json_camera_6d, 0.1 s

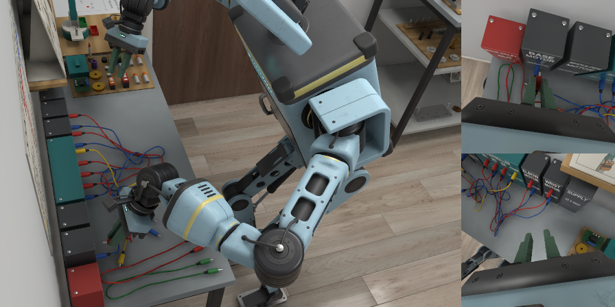R -331 -239 1449, -36 88 30, -87 -44 24, 23. L -275 200 1180, -56 69 46, -34 -70 63, 11. Base. Camera 1110, 13 -68 -72
{"right": {"position": [-0.331, -0.239, 1.449], "rotation": [-0.347, 0.174, -0.922, -0.867, -0.435, 0.244], "gripper": 0.023}, "left": {"position": [-0.275, 0.200, 1.180], "rotation": [-0.755, -0.198, -0.625, -0.337, -0.701, 0.629], "gripper": 0.011}, "base": [0.000, 0.000, 0.000]}

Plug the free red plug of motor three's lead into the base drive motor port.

{"right": {"position": [-0.331, -0.238, 1.450], "rotation": [-0.347, 0.174, -0.922, -0.867, -0.435, 0.244], "gripper": 0.023}, "left": {"position": [-0.274, 0.200, 1.180], "rotation": [-0.757, -0.197, -0.623, -0.335, -0.702, 0.629], "gripper": 0.000}, "base": [0.000, 0.000, 0.000]}
